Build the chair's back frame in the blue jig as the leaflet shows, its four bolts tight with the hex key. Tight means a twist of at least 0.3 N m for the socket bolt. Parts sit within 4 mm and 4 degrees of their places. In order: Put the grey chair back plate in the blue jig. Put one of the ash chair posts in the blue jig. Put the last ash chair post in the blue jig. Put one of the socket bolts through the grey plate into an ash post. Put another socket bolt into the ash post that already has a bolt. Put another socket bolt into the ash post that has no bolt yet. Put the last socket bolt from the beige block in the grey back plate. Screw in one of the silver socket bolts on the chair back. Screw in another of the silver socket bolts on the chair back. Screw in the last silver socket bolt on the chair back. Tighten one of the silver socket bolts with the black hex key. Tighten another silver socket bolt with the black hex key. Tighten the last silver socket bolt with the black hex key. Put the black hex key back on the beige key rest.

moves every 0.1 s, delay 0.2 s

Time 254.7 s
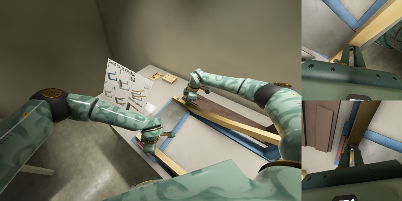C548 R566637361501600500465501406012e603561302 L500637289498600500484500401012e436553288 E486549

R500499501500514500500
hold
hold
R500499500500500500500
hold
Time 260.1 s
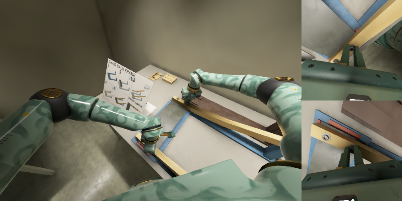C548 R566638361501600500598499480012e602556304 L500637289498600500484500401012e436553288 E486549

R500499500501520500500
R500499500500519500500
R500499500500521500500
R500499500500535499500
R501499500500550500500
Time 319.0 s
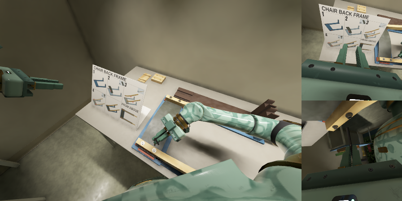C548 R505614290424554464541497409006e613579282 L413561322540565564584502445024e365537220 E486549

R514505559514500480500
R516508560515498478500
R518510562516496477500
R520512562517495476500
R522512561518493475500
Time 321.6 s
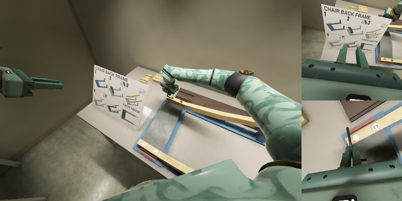C548 R535626372519595525569505428006e580557315 L413561322540565564584502445024e365537220 E486549

B517508510
B519510511
B522511512
B523511513
B525512514
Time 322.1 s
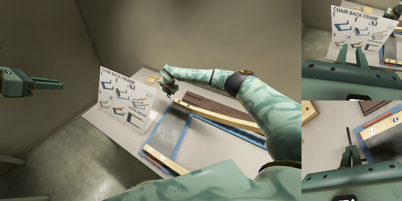C548 R535626372519595525569505428006e580557315 L412561322540565564584502445024e364537220 E486549

B526513514
B527513515
B527514516
B528514516
B529514516
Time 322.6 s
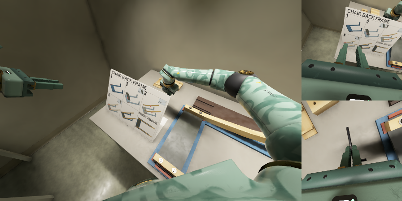C548 R535626372519595525569505428006e582557313 L412561322540565564584502445024e366537220 E486549

B528514516
B528514515
B528514515
B527514515
B526513515
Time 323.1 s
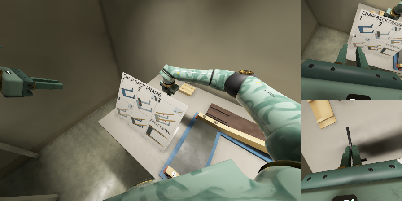C548 R535626372519595525569505428006e582557313 L412561322540565564584502445024e366537220 E486549

B524512514
B523511513
B521511512
B519510511
B518509510
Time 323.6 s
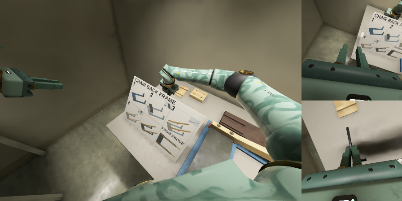C548 R535626372519595525569505428006e580557315 L413561322541565564584502445024e365537220 E486549

B516507509
B513506507
B510505506
B508504504
B505503503
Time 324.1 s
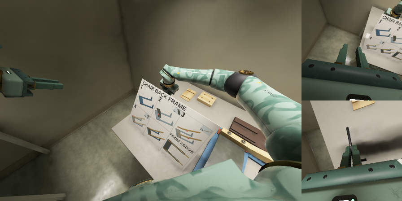C548 R535626372519595525569505428006e580557315 L413561322541565564584502445024e365537220 E486549

hold
hold
hold
hold
hold
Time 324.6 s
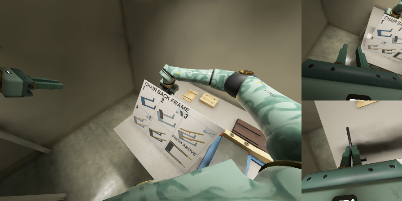C548 R535626372519595525569505428006e580557315 L412561322541565564584502445024e364537220 E486549

R511502506500498498500
R524505514500496495500
R538508523500494493500
R547510528501493492500
R553511529502494492500
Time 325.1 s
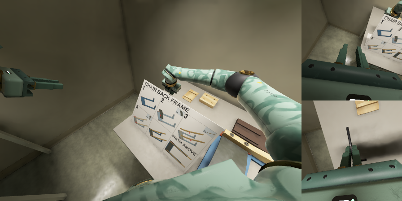C548 R544628378524594526573501432006e581557315 L413561322540565564584502445024e365537220 E486549

R554512528503496493500
R551514526505499494500
R546516522506501496500
R535516514506502497500
R522514508505503499500
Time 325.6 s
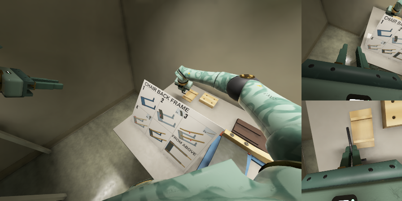C548 R571635391533589532576495435006e583561313 L412561322540565564584502445024e365537220 E486549

R516514505505504500500
R514515503505505501500
R509510501
R503504500
hold
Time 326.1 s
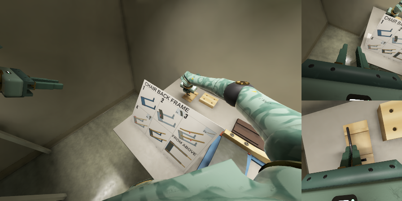C548 R580643394535586537572500430006e582566311 L412561322540565564584502445024e365537220 E486549

hold
hold
hold
R502506499
R503512498500500501500
R503514498
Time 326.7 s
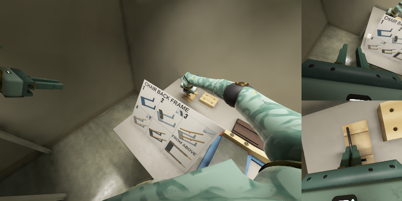C548 R581645394535586537572501430006e581567311 L413561322540565564584502445024e365537220 E486549

R501510499
R500505500
R500501500500500501515
R500500499500500501509
R501500500500500500507
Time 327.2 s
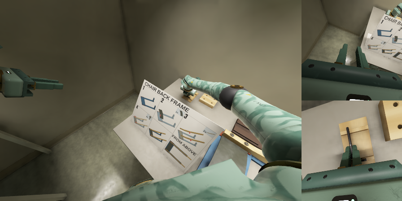C548 R581648394534586537572501430021e579569311 L413561322541565564584502445024e365537220 E486549

hold
hold
hold
R500499499
hold
hold
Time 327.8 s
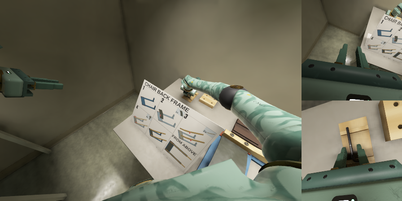C548 R581648394534586537572501430028e579569310 L413561322541565564584502445024e365537220 E486549

hold
R499490499
R498480497
R497471495
R496465494
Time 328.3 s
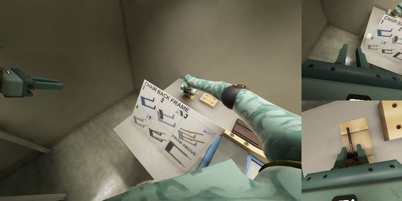C548 R581644393534586537572501430028e583567310 L413561322541565564584502445024e365537220 E486549

R495461493
R494461492
R495467494
R497475496
R498486497
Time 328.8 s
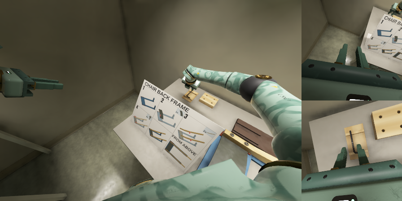C548 R578626390534586537572502430028e593556310 L413561322541565564584502445024e365537220 E486549

hold
hold
hold
hold
hold
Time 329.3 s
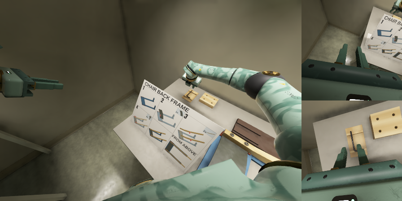C548 R577622389534587537572501430028e594554310 L413561322540565564584502445024e365537220 E486549

hold
hold
hold
hold
hold
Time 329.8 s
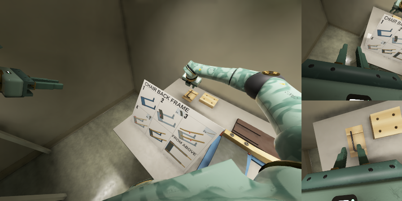C548 R577622389534587537572501430028e594554310 L413561322540565564584502445024e365537220 E486549

done
